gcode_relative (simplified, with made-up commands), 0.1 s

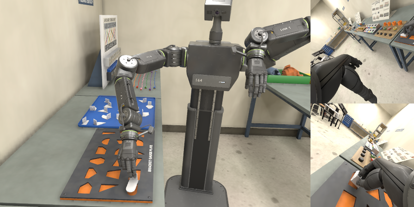R 686 -265 54, 19 13 -97, 97 10 20, 0, tips 13 33 104, 20 45 106, 6 44 105, -9 36 47, -18 35 42. L 459 117 324, 0 0 -100, -100 0 0, 81, tips 13 10 103, 18 -89 104, 3 -90 105, -11 -90 102, -24 -88 86. Base. Camera 1340 -87 571, -92 -15 -35, -18 98 4

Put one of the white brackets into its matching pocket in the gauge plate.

T1 G91 G1 X0.0 Y0.3 Z-1.3 A0.5 B-0.8 C2.0 S0.0
